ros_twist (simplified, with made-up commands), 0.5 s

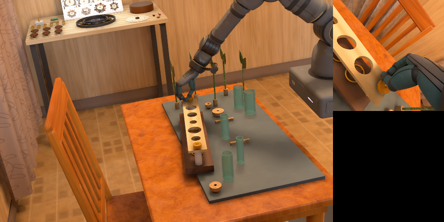R 560 -119 109, 0 0 -100, 100 8 0, 0, tips 24 44 97, 16 43 101, 3 48 102. Base. Camera 752 1483 845, -6 -90 -43, -99 12 -11

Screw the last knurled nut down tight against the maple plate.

twist: {linear: {x: 0.001, y: -0.001, z: 0.000}, angular: {x: 0.00, y: 0.00, z: -0.01}}
gripper: {position: 0.000}
thumb: {thumb_x: -0.010, thumb_y: 0.003, thumb_z: 0.003}
index: {index_x: 0.000, index_y: -0.007, index_z: 0.001}
middle: {middle_x: 0.001, middle_y: -0.007, middle_z: 0.002}
cmd_vel: {linear: {x: 0.000, y: 0.000}, angular: {z: 0.000}}
